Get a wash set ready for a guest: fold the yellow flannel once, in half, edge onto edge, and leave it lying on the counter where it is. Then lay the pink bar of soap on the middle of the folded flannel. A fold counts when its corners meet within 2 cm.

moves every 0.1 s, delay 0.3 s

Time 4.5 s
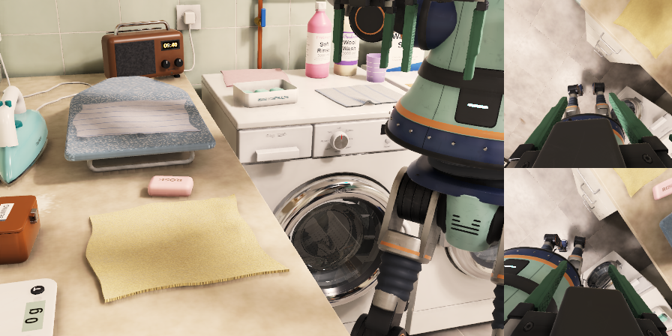C523 R549562518499600500414500551080e508501577 L568554463500600500414500550080e632509437

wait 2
R498499498499501499500
R496497495497503498500
R493495491496505498500
R490492488494507497500e498508509
R487491486493508495500e497513512
R483490484492510494500e495517512
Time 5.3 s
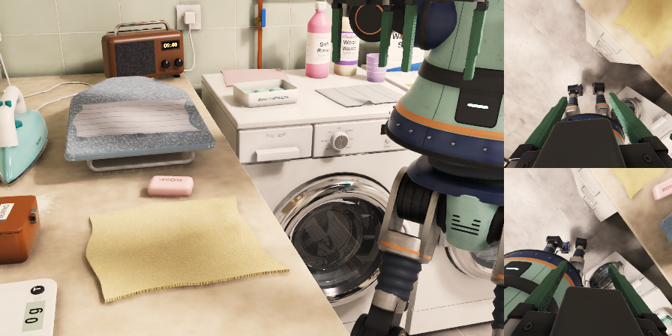C523 R548561516501600497415503553080e507503578 L568554463500600500414500550080e632509437

R478489483491511494500e493522512
R474488482490513493500e492526513
R470490482489514491500e492530512
R467493482489514490500e492532508
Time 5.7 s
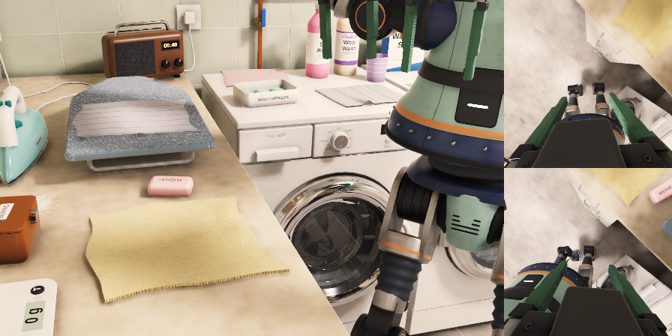C523 R541557510508599485424515563080e505508582 L568554463500600500414500550080e632509437

R463496481490515489500e491535506
R460500481491515489500e490538500
R460506482493514488500e490539497
R461513480494514487500e489541491
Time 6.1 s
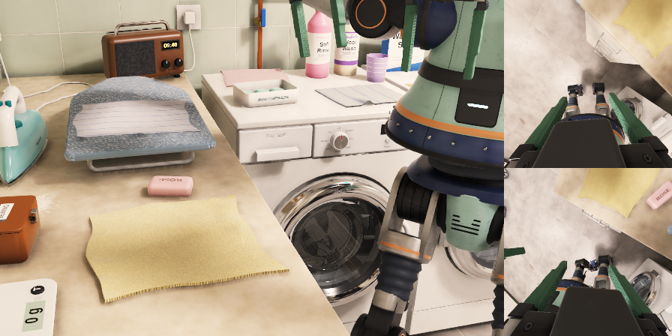C523 R525553501518592465446539574080e501526587 L568554463500600500414500550080e632509437

R464520478496513488500e490541486
R467528474499512487500e490541479
R474533471501509488500e492538475
R481538467503507490500e493536469
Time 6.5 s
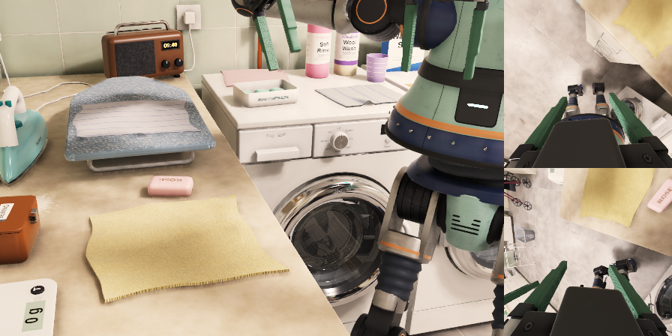C523 R507558493527584452471554579080e496544583 L568554463500600500414500550080e632508436

R488542463505505491500e494531463
R496543461507503494500e496526459
R504544459508501496500e498521455
R510542460509499499500e500515454
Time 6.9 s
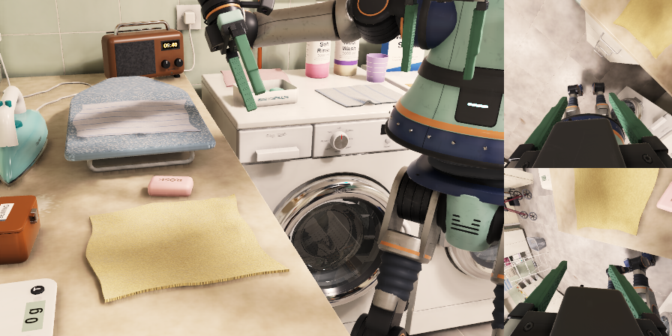C523 R498575479536580452490554583080e493560569 L568554463500600500414500550080e632509437

R514540461510498502500e502510452
R516536463511497505500e504504452
R517533465511496508500e506498452
R515528468510496511500e509496453
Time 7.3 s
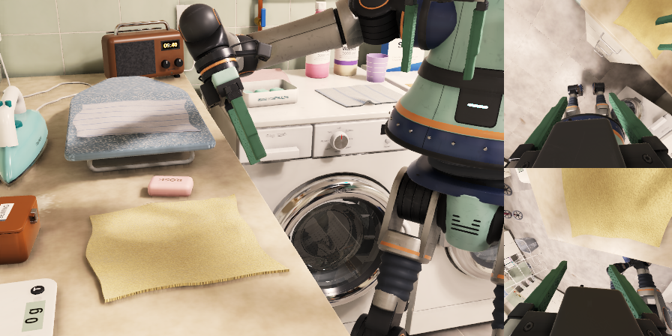C523 R501594462539585465490542590080e493567548 L567554463500600500414500550080e632509437

R512522472509496513500e510492457
R510519474509495514500e512489459
R505513478507496515500e512487464
R502509480506496516500e513487469
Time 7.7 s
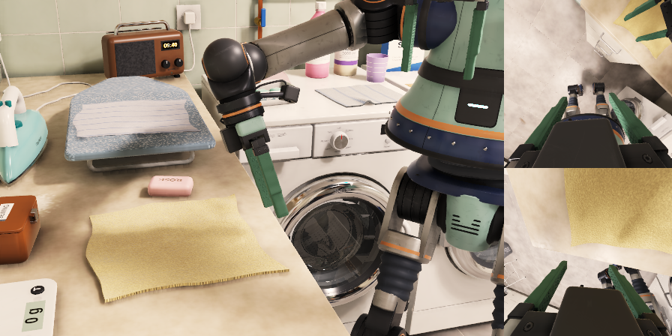C523 R508607448527595483479523595080e496565527 L568554463500600500414500550080e632509437

R499505483505497516500e513487471
R497501485504497515500e512486476
R496498486503498514500e511486481
R495497488502498512500e510488483
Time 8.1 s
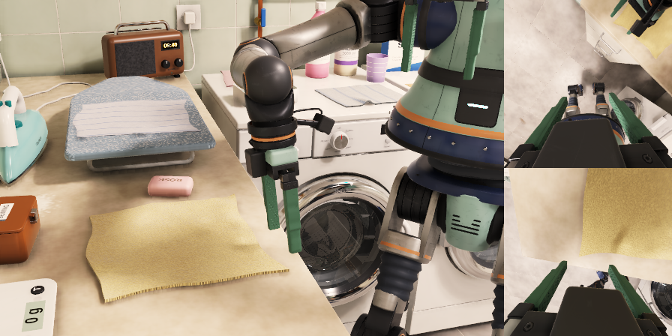C523 R509611439508599493471509595080e501561515 L568554463500600500414500550080e632509437

R495497491502499510500e509491487
R496496493501499508500e507493490
R498497496500499505500e503494495
R499499498e501497498
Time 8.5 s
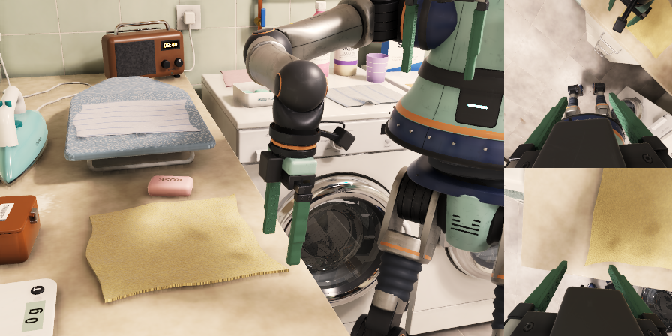C523 R507610433487599499467497594080e507554504 L568554463500600500414500550080e632509437

R499499499500500501500
hold
hold
R500503501500500500492
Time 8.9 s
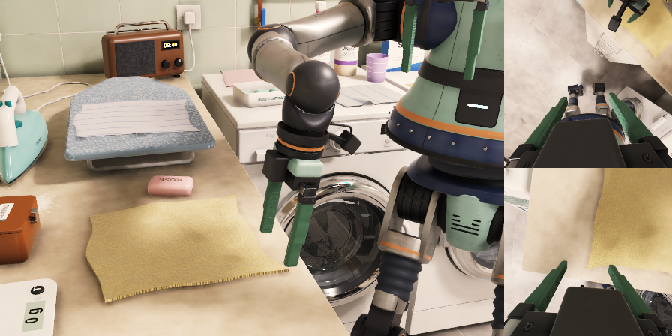C523 R506609432482598499466495594080e508552503 L568554463500600500414500550080e632509437

R499505502500500500477
R498508503
R497510504500500500475
R497511504
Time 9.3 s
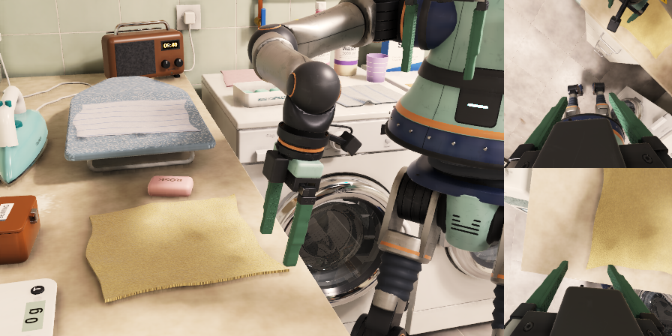C523 R506610432482598499466495594068e508553503 L568554463500600500414500550080e632509437

R497511504500500500483
R498511504
R498511503500500499496
R498513502
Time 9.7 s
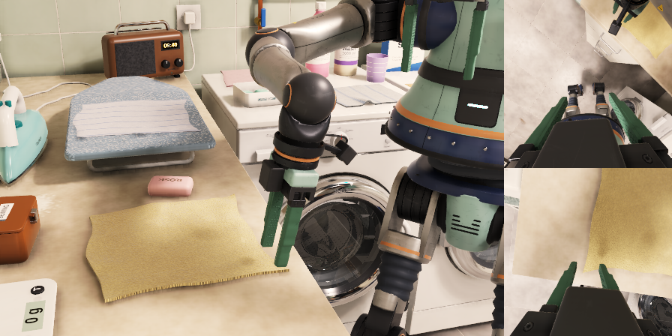C523 R504615434481598499466495594034e507555505 L568554463500600500414500550080e632509437

R499513501
R500510500
R500508500
R500508500
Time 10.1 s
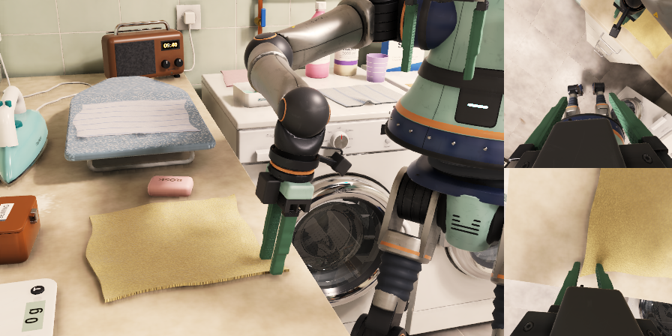C523 R504620435482598499466495594030e506557506 L568554463500600500414500550080e632509437

hold
hold
R499505502500500500491
R498503504500500500482
R498503506
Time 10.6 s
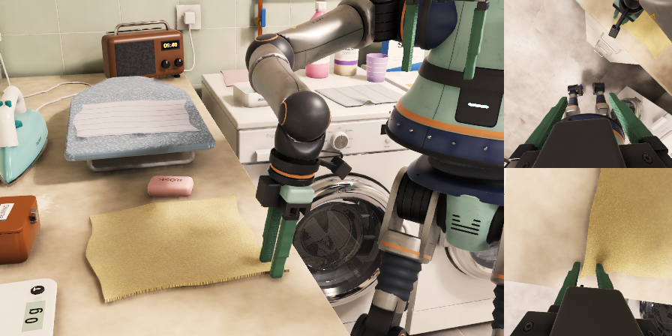C523 R504620435482598499466495594030e507558506 L568554463500600500414500550080e632509437

R498503505499500500490
R499503504500500500493
R499502504500500500493
R499500504500500499494
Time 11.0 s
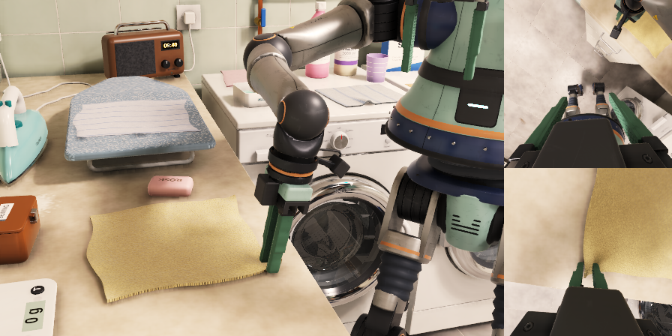C523 R503620437482598499467494594015e506557507 L568554463500600500414500550080e632509437

R498497504500500499494
R498491504500500500495
R498486505
R499489503
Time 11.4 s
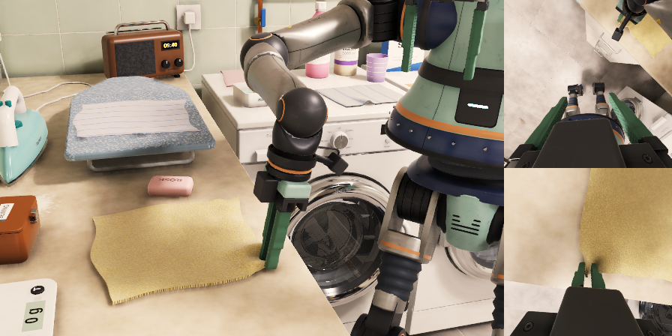C523 R503620438482598499466495594010e504557509 L568554463500600500414500550080e632509437

hold
R501500500501500500500
R500500500
R500500500
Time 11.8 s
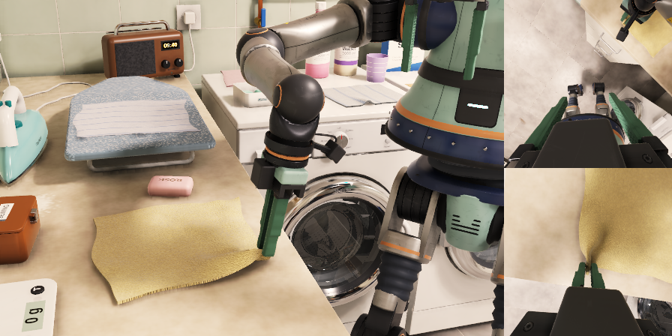C523 R502615440482598498466495594010e502555510 L568554463500600500414500550080e632509437

hold
hold
R500492502498500499500
R498484506496500499500
R494481518496500499500
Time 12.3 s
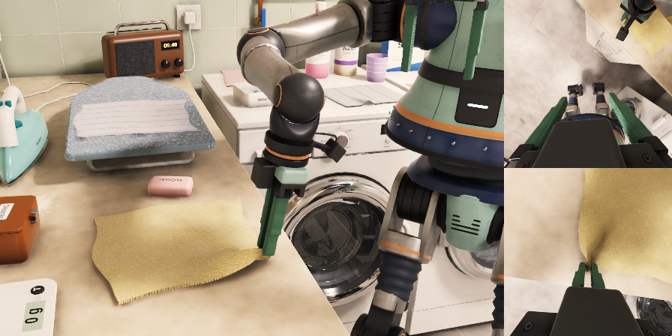C523 R502615440482598499466495594010e503555510 L568554463500600500414500550080e632509437

R490483529498500499500
R488487534
R488493536
R487499537
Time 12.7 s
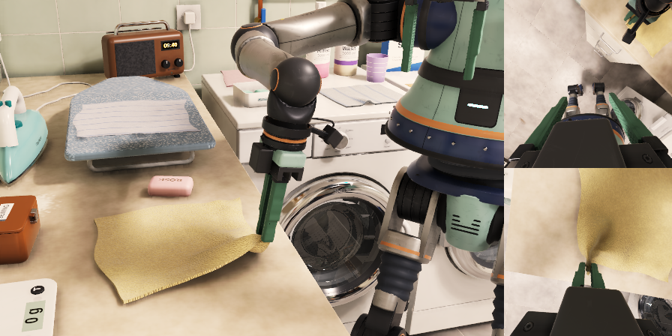C523 R501610443483598495466499594010e499554516 L568554463500600500414500550080e632509437

R487502538
R488504537
R489506535
R491505528
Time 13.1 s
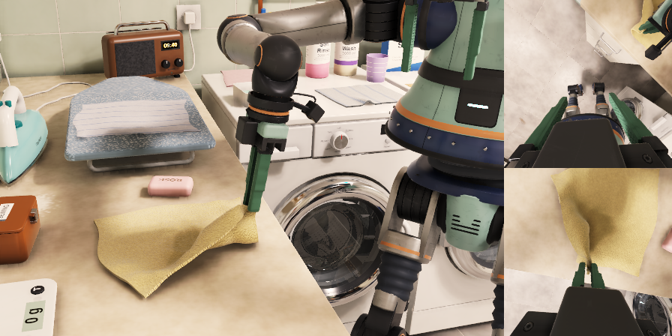C523 R496606459483598494466500594010e492552532 L568554463500600500414500550080e632509437

R493503521
R496502511
hold
hold
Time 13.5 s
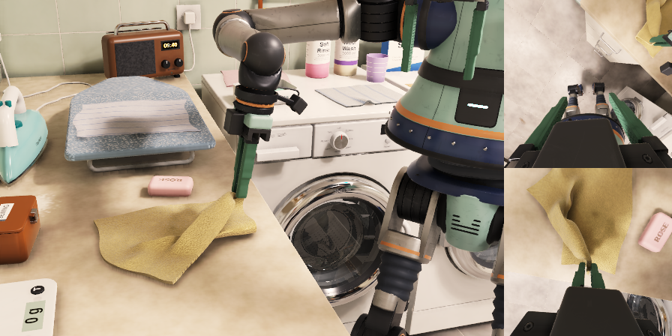C523 R491608474483598494466500594010e489552547 L568554463500600500414500550080e632509437

hold
hold
R500505506
R499511512
R498514515
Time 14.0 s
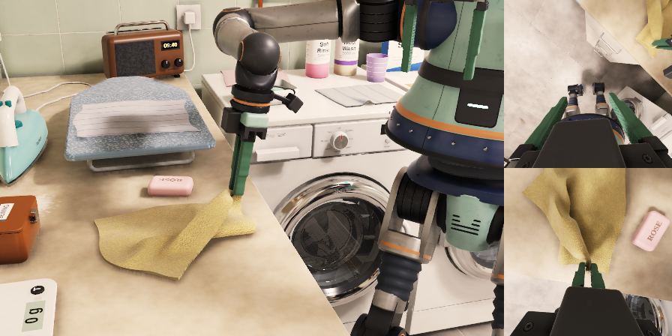C523 R490609477484599495466500594010e489552550 L568554463500600500414500550080e632509437

R499513515
R499513514
R499512513500500500510
R499507508500500500504
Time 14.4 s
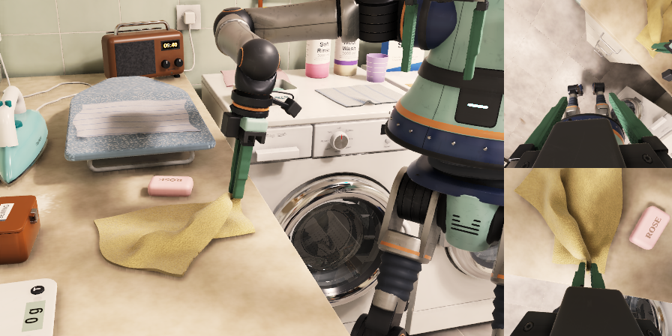C523 R490613482483598494466500594010e489552556 L568554463500600500414500550080e632509437

R500502503500500499511
R499498502
R498496503
R498493504
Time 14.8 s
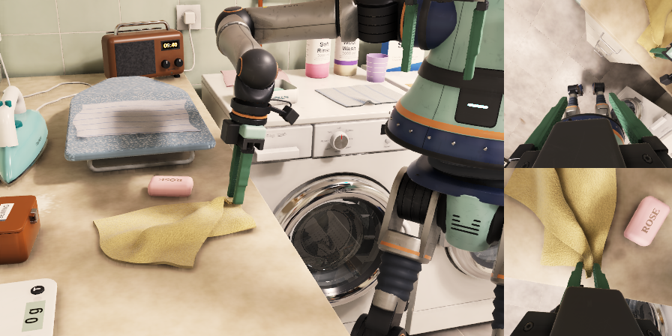C523 R489617486483598494466500594015e490553560 L568554463500600500414500550080e632509437

R499489504
R499483503
R499479499500499501500
R496481485499492502500
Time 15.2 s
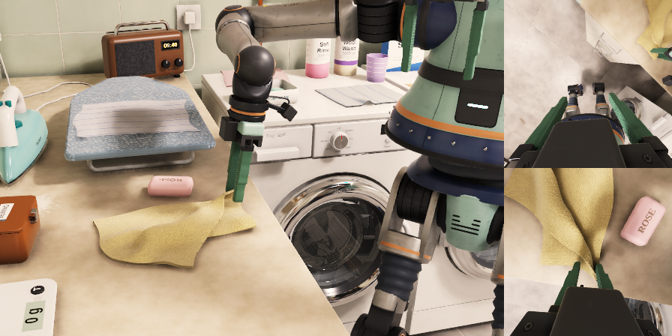C523 R489615488484599494466500594030e490551561 L568554463500600500414500550080e632509437

R492485471499486502500
R490488465499483502500
R490490466499482503500
R490490465499482503500
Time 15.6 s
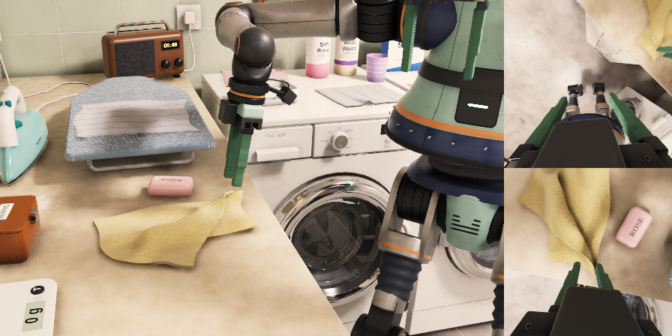C523 R488607484483598492459500591030e489550557 L568554463500600500414500550080e632509437

R490493464499483503500
R491497465498483503500
R491500465498482503500
R490504466498482503500
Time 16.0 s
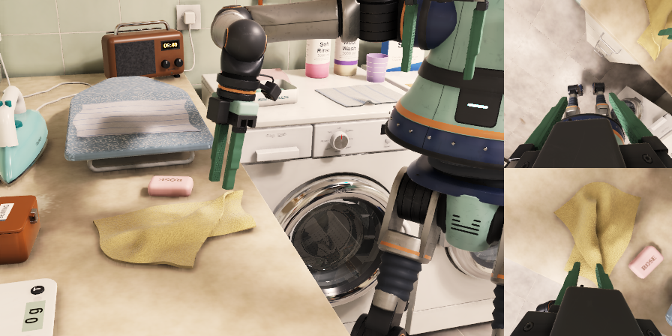C523 R483603471483598487439499579030e489551548 L568554463500600500414500550080e632509437

R490507466498483503500
R491510465498483503500
R491511465498483503500
R493509473499486503500
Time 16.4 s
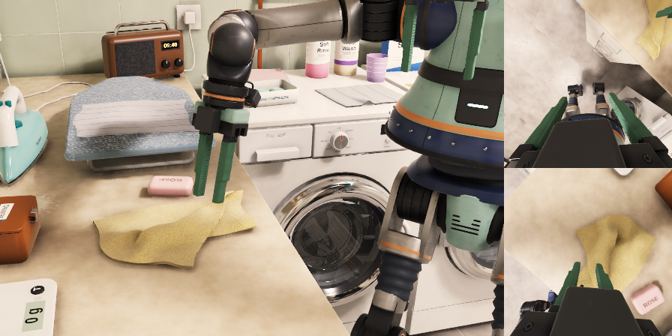C523 R478603453483597480418498557030e491552534 L568554463500600500414500550080e632509437

R495506481499490502500
R497502490499495501500
hold
R500500499
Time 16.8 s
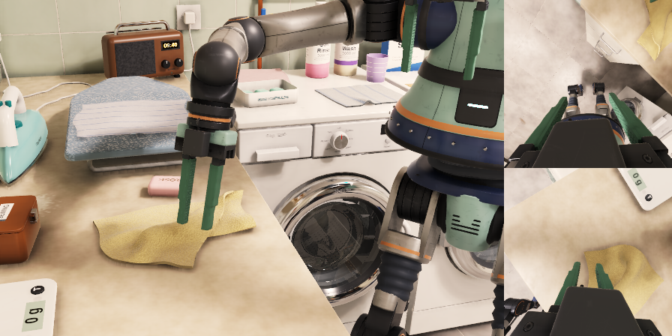C523 R475607441485596476408495539030e494553526 L568554463500600500414500550080e632509437

hold
R500502500
R500507501499499500500
R499512502498497501500
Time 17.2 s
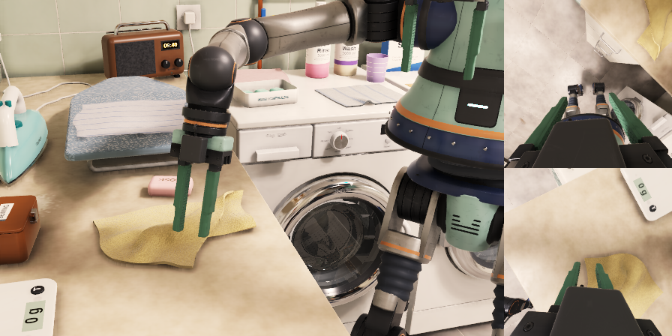C523 R474607439485596474406495535030e495553524 L568554463500600500414500550080e632509437

R499518501498496501500
R499521501498497500500
R499520501499498500500
R499515501
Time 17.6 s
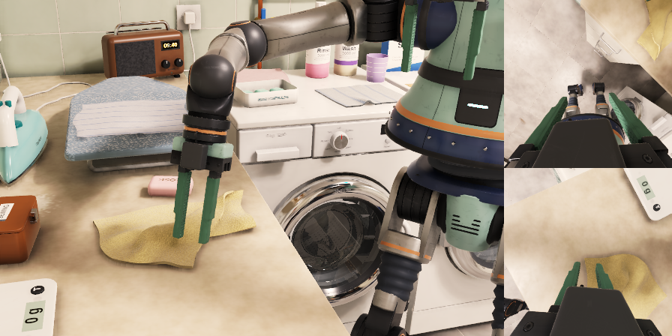C523 R474612439485595472405495531030e495556525 L568554463500600500414500550080e632509437

R500511500
R500507500
R501504500
hold
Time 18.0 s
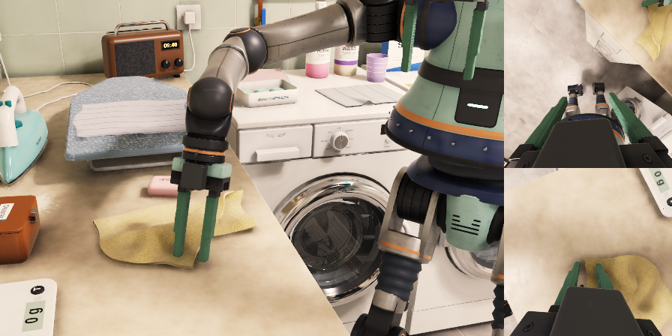C523 R474619439486595471405495530030e495558526 L568554463500600500414500550080e632509437

hold
R498503501500500500491
R496503501500500500482
R496503501500500499500
R497503501500500499492
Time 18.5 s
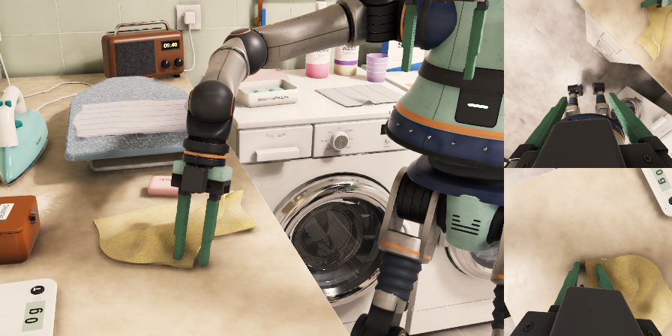C523 R474620439485594471405494530029e495559526 L568554463500600500414500550080e632509437

R495503502500500499493
R495502503500500500495
R495501502
R496498501
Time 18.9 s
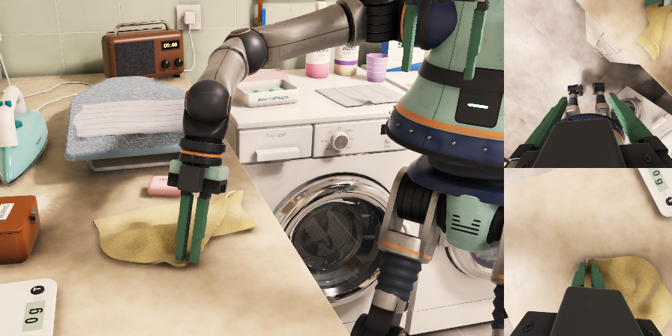C523 R472619440485594470405495529008e495559527 L568554463500600500414500550080e632509437

R496492502
R495486502
R497489501
R499496500
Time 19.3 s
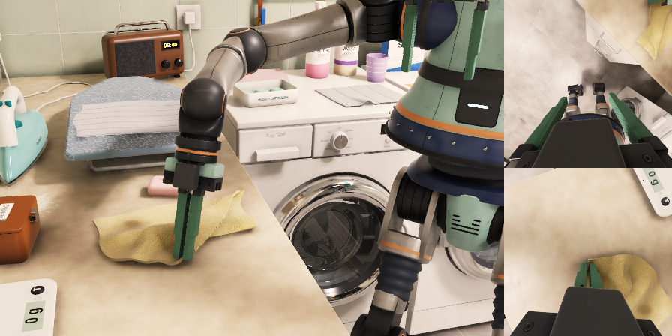C523 R470619440485594470405494529004e494558527 L568554463500600500414500550080e632509437

hold
hold
R497496503500504499500
R494492506500508498500
R491488510499512498500
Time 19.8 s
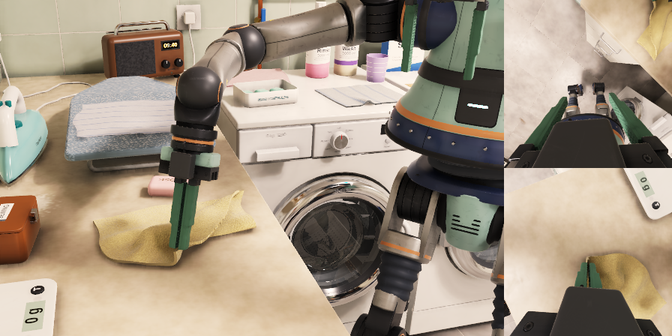C523 R469615441485594470405495530003e494557528 L568554463500600500414500550080e632509437

R489486513499516498500
R485486515499518498500
R482489516499517498500
R478492517499517499500
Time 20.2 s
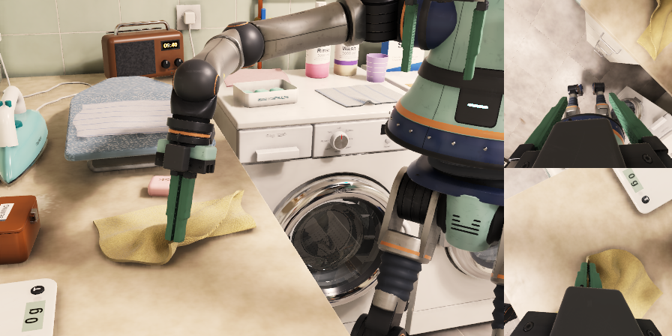C523 R466611444484594471410497543003e493555531 L568554463500600500414500550080e632509437

R476495517500518500500
R474498518500518500500
R474501518500518500500
R475505517500517500500
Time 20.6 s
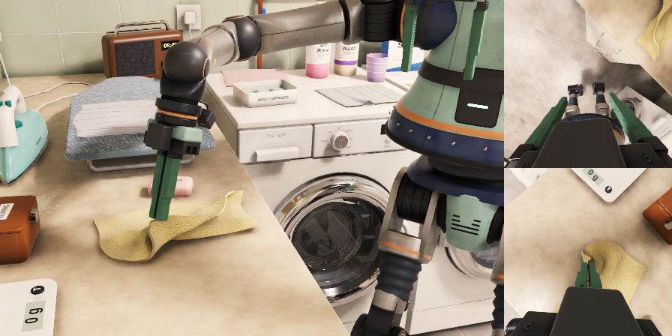C523 R459607450479594474422500562003e492553534 L568554463500600500414500550080e632509437

R474508517500518501500
R472511517500517501500
R472512515500516500500
R477511511500513500500
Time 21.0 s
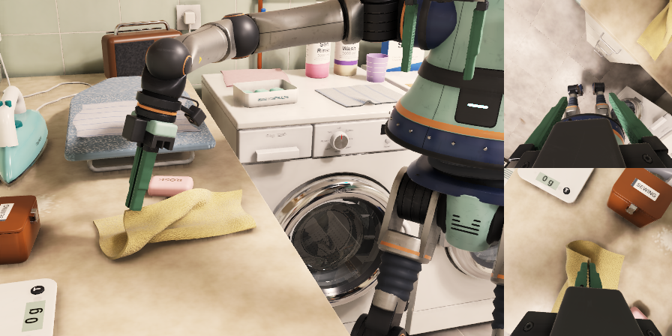C523 R448607458473594480442500581003e491553536 L568554463500600500414500550080e632509437

R484509507500510500500
R491505504
R497501501500501501500
hold
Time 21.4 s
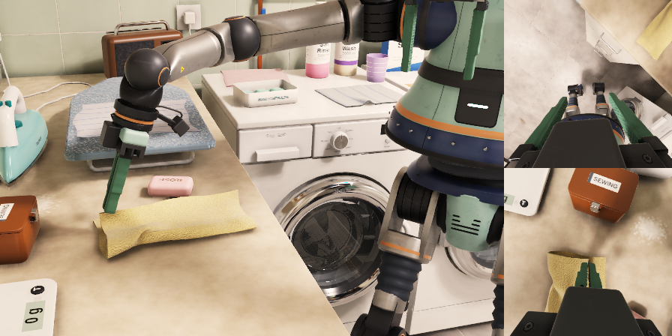C523 R437612465469594487462500593003e492554534 L567554463500600500414500550080e632509437

hold
hold
hold
R498504505
